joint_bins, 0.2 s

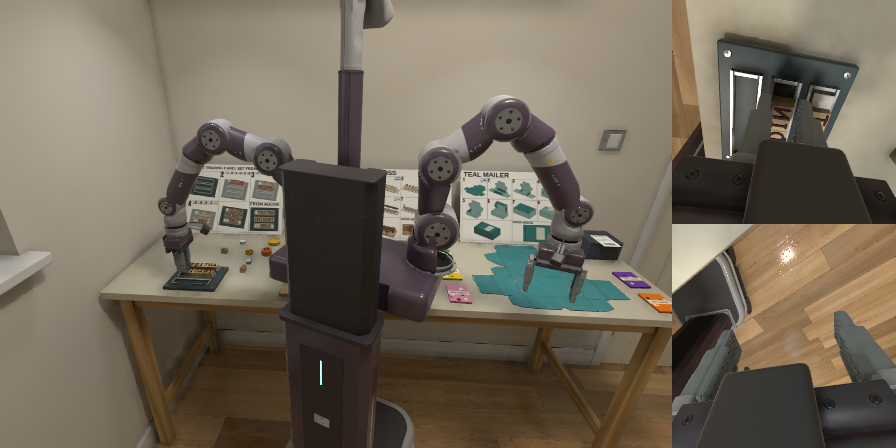R joints 74 -4 41 107 0 37 -75, 140 -476 148, 0 0 -100, 0 -100 0, 94. L joints 109 35 25 88 0 32 3, -80 588 49, 0 0 -100, 93 38 0, 25. Torso joints 680. Base. Camera -788 -321 674, 82 40 -41, 44 -90 1

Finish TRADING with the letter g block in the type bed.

128 128 128 128 128 128 128 255 124 117 129 137 128 128 130 68 128 128 128 128
